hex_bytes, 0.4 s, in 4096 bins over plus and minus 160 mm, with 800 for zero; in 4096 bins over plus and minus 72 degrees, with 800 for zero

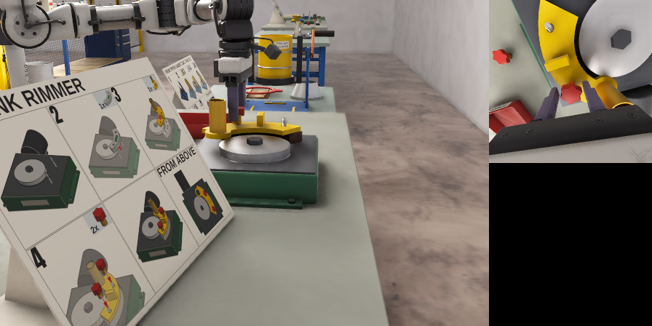R -19 251 1132, 0 100 -1, -22 0 -98, 46. Base. Camera 369, 0 31 95, 100 1 0

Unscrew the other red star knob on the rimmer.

8017FE807800803973F22800800800
